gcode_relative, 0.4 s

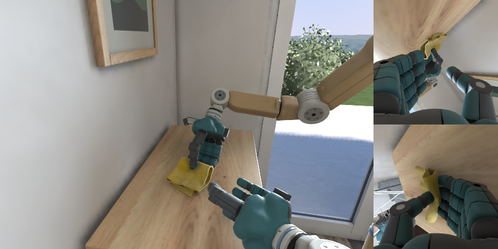R 612 -190 1000, 23 64 -73, -24 -69 -68, 6, tips 0 -16 179, 43 15 183, 14 15 183, -14 15 183, -43 15 183. L 498 20 1053, 57 -79 -21, 74 38 56, 49, tips 0 39 180, 43 -36 184, 14 -36 184, -14 -36 184, -43 -36 184. Camera 506 472 1423, 19 -91 -38, -98 -20 0

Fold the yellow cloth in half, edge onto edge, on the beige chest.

T1 G91 G1 X0.5 Y1.5 Z3.8 A0.0 B0.0 C0.0 S0.0
T2 G91 G1 X0.0 Y0.0 Z0.0 A0.0 B0.0 C0.0 S49.7
